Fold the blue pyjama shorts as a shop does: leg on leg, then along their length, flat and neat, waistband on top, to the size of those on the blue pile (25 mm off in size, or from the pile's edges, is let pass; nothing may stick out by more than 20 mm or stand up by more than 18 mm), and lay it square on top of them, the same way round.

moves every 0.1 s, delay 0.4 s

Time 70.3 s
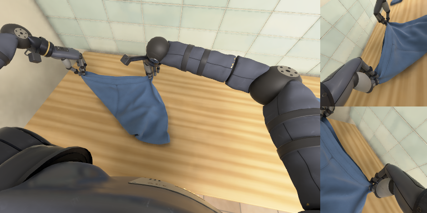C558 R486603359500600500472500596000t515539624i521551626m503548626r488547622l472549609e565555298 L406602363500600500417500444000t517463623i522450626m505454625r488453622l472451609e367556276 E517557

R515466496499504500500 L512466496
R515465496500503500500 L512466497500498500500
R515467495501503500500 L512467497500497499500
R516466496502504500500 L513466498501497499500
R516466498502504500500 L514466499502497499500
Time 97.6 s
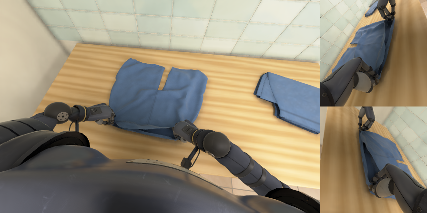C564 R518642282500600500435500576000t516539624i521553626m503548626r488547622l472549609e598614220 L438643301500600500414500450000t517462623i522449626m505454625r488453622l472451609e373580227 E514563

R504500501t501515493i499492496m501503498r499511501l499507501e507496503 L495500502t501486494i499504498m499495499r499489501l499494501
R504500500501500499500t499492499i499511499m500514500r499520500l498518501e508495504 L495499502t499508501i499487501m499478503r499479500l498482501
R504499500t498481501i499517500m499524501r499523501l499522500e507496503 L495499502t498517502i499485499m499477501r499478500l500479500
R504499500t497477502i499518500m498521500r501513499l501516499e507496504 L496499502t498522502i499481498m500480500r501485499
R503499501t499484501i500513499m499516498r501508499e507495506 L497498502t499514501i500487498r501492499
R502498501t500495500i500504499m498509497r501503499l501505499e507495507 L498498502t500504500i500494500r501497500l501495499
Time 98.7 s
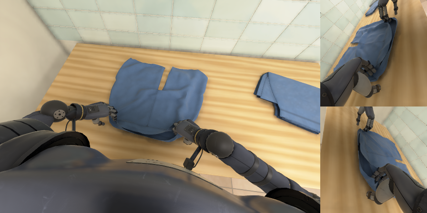C564 R520641282501600500435500576040t515520624i521573625m504576624r488572621l472572609e603610223 L436642302499600500414499450037t515480624i521427625m504428625r488428621l472428609e372578227 E514563

hold
hold
L500500501
hold
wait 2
R502496501500501500500 L499496502500499500500e503503497
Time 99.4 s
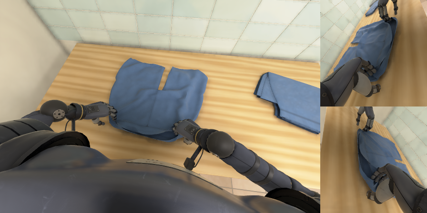C564 R521641283501600500435500576037t515521624i521573625m504572625r488572622l472575609e604609224 L436642302499600500414499450036t515479624i521428626m504428625r488427622l472425609e372578227 E514563

R504491503500502500500e506494509 L498490503500498500500e505506495
R506486505500503500500e510491515 L498485505500498500500e506508495
R507483507499504500500e507493514 L497482506500497500500e504506497
R507481507499504500500e504496511 L497480507500497499500e505507498
R508480507500504500500e503497510 L497480506500497499500e506511499
R507482508500504500500 L497480506500497500500e503508502
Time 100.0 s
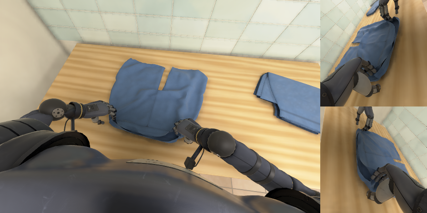C564 R521640283501600500436500576037t515521624i521572625m504572625r488572622l472575609e605609225 L436641303499600500414499449036t515479624i521428626m504428625r488427622l472425609e373580226 E514563

R504490505 L497481506500497500500
L498489504
L500496501
R500500500
L500500500
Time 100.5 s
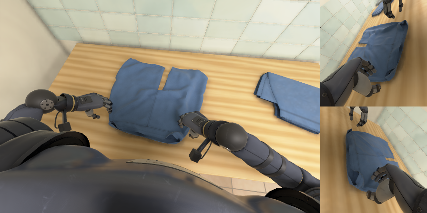C564 R525629287500600500442500581037t515521624i521572625m504572625r488572622l472575609e607606232 L434629306500600500417500444036t515479624i521428626m504428625r488427622l472425609e376584225 E514563

R501500501t500496500i500504500m500505500r500505500l500504500 L500501500t500504500i500496500m500496500r500496500l500496500
R503500504500501500500 L503504498500499500500t500512500i500488500m500488500r500488500l500488500
R506499508500503500500 L507507495500497500500t500519500i500481500m500482500r500485500l500482498
R510499512500505500500 L511509492500496500500m500485500r500485500
R512499516500506501500 L513512490500495501500
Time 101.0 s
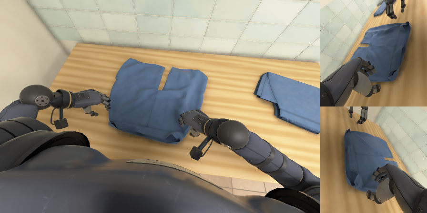C564 R526628288500600500442500582037t515521624i521573625m504572625r488572622l472575609e607606232 L433626307500600500418500442036t515479624i521428626m504427625r488427622l472425609e375584226 E514563

R513499517500506501500 L512513491500494501500
R513498518500506500500 L510511493500494500500
R512497517500505500500 L506511494500496500500
R512497517501505500500 L504511496500497500500
R513497517501505500500 L502511497
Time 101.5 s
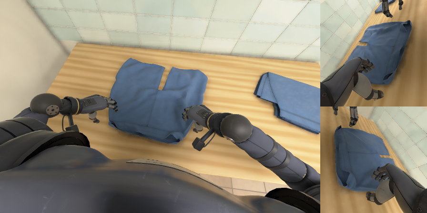C564 R530628294500600500449500586045t515517624i521576625m504577625r488577622l472579609e609604233 L438631304499600500423499437074t515498624i521408626m504409625r488409622l472407607e378586223 E514563

R513496518500505500500e501498504 L502511498
R513495518500504500500e500498505 L501511498
R512495517500504500500 L501511499
R512494517500505500500 L501510499500499500500
R512494517500505500500 L501509499
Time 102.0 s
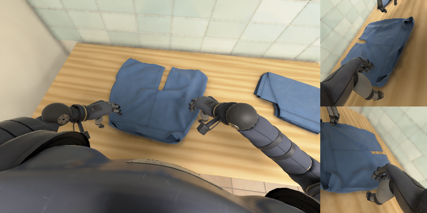C564 R538626304500600500458500591045t515517624i521576625m504577625r488577622l472579609e611602236 L441637301499600500427499432075t515498624i521408626m504408625r488408622l472407607e383590218 E514563

R512495517500504500500 L500507499
R513496517500504500500 L500505498
R512497518500504500500 L499503498
R512497518501504500500 L498502497
R512498518501504500500 L496501495
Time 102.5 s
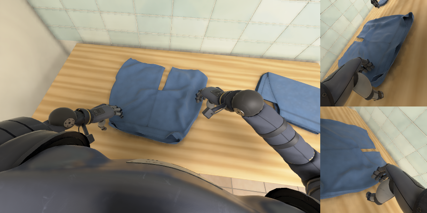C564 R544623313499600500466500594045t515517624i521576625m504577625r488577622l472579609e611600240 L442643300499600500427499431075t515498624i521408626m504408625r488408622l472407607e385591216 E514563

R512498518500504499500e497500508 L494500493500499500500
R511498518500504499500 L492500492
R511498518500504500500 L490501491
R512498518500503500500 L489501490e500488487
R511499518500503500500 L489500490e506492484
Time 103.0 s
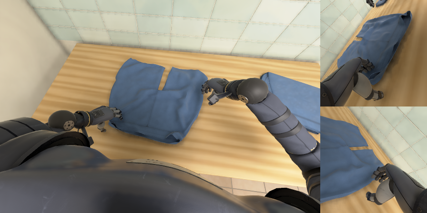C564 R551622323499600500473500596045t515517624i521576625m504577625r488577622l472579609e612598244 L440644299499600500427499431075t515498624i521408626m504408625r488408622l472407607e385590214 E514563

R511500519501504500500e501494510 L489500489e512497482
R511500519501504500500e505489511 L489500489e515500481
R511500519500503500500 L489500489e517501481
R511499519500503500500 L489500488e518500481
R511500518500503500500 L489500487e518499482
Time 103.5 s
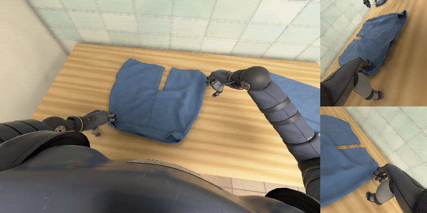C564 R558621334500600500480500598045t515517624i521576625m504577625r488577622l472579609e610597249 L435644293500600500428500431075t515498624i521408626m504408625r488408622l472407607e386584207 E514563

R511500519500503500500 L489500487e518499484
R509500520500503500500e499492512 L489501489e515499487
R508499520501503500500e502488513 L489500492e510499491
R508500520501503500500e500491512 L491499496e507501495
R506500520500503500500 L493497499m500502500e506504498
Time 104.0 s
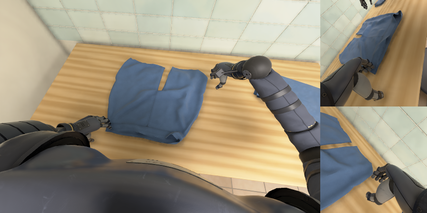C564 R564621344500600500486500599045t515517624i521576625m504577625r488577622l472579609e611593255 L428644287500600500428500431076t515498624i521408626m504407625r488408622l472407607e395584196 E514563

R505501520 L494492501e508508500
R505501521501501500500 L495487503e509511501
R505502521501502499500e495492513 L496482504m500499500e508512503
R505502520e497487514 L496479505m500499500e506512505
R505501516500501500500e497491511 L497482505e503511507
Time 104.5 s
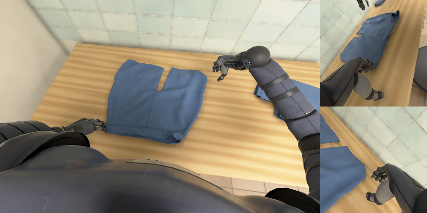C564 R568621356499600500491500600045t515517624i521576625m504577625r488577622l472579609e609589262 L423643284500600500428500431075t515498624i521408626m504408625r488408622l472407607e401584192 E514563

R503501512 L498487504e501508506
R501501506 L499493502e500505504
hold
hold
hold
